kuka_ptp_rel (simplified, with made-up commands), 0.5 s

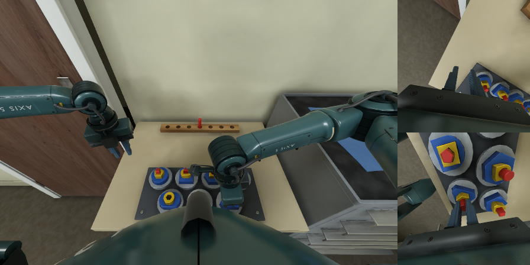R joints 84 26 -103 128 -101 92 14, 282 -97 71, 0 -21 -98, 100 0 0, 12. L joints 107 57 -117 116 -88 75 75, 404 249 119, 0 0 -100, 31 -95 0, 26. Torso joints 386. Base. Head 0 46. Camera 110 0 516, 70 0 -72, 0 -100 0

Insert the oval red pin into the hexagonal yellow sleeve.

R: PTP_REL {A1 0.02, A2 -0.08, A3 0.01, A4 -0.01, A5 0.09, A6 0.06, A7 0.07}
R: GRIP(23.7)
